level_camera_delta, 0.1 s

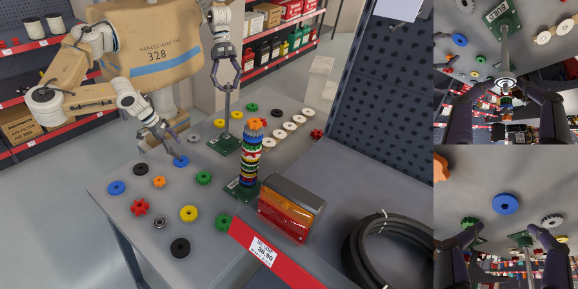R -142 681 783, 50 86 5, -10 0 99, 75, tips 0 -46 146, 0 46 147. L 44 480 893, 14 87 -48, 96 0 28, 34, tips 0 25 145, 0 -25 146. Base. Camera 754, 0 65 76, 100 -1 0

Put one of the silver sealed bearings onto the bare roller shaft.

R500500500500500500501t500500501i500500500 L500502500500500500485t500483494i500526490
